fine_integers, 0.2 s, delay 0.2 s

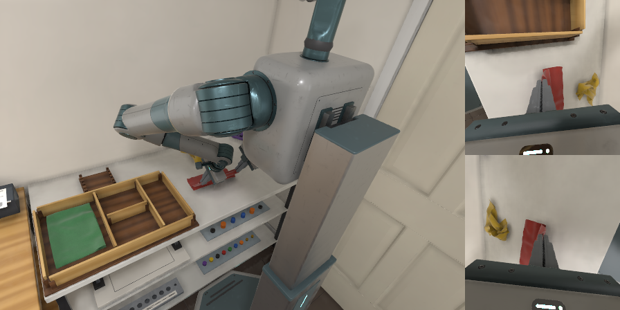R 420 -170 83, 48 -1 -88, -88 1 -48, 2. L 421 35 85, 48 -1 -88, 88 -1 48, 2. Base. Camera -319 550 855, 62 -56 -56, -60 -79 12
41977,-17007,8336,-19393,19517,-4964,201,42127,3491,8467,19539,19216,4838,173,0,0,0

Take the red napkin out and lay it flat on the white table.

38868,-17134,5439,-18959,19093,-5771,0,39069,3858,5604,19073,18931,5579,145,-1,12,2
